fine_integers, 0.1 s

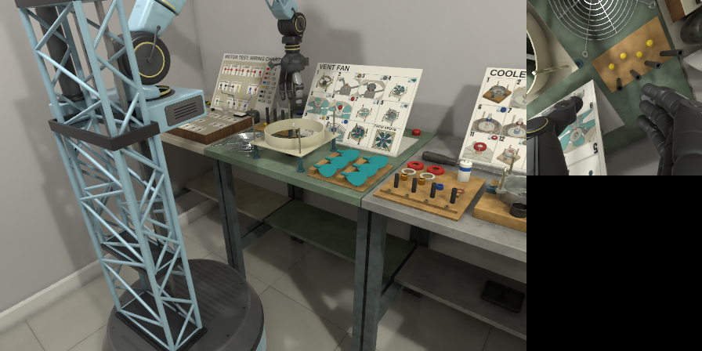R 667 -104 943, -2 0 -100, 64 77 -2, 94, tips 0 -64 176, 30 53 178, 0 53 178, -30 53 178. Camera -541 -923 1322, 68 58 -45, 61 -79 -8
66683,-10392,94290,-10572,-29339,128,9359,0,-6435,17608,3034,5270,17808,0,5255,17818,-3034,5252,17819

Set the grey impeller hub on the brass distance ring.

71014,-6936,91345,-8782,-30031,-1,8063,0,-5430,17607,3034,4817,17808,0,4871,17825,-3034,4871,17820
